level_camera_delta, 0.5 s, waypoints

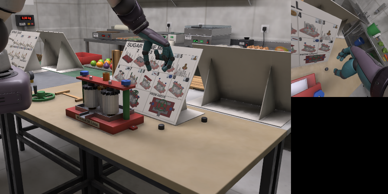R 40 176 975, -1 100 -1, 100 1 10, 36, tips 15 21 124, 24 72 125, 6 72 126, -10 41 66, -21 39 60. Base. Camera 391, 0 28 96, 100 -1 0

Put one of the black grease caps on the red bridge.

R648537534500455500501t500500500i500501500m500500500r500500499l500501500 B500500500
